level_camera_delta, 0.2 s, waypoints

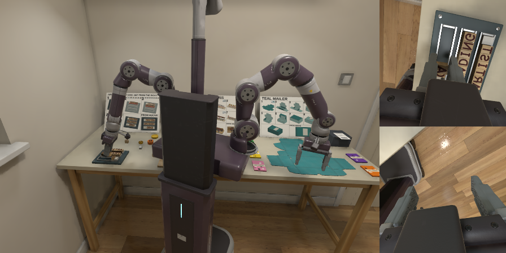R 548 527 765, 0 100 1, 90 0 -44, 94. L -463 609 990, -32 95 2, 6 1 100, 21. Base. Camera 674, 0 41 91, 100 -1 0

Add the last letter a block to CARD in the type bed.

R500500500499500500500 L500520502500500500495 B500500500
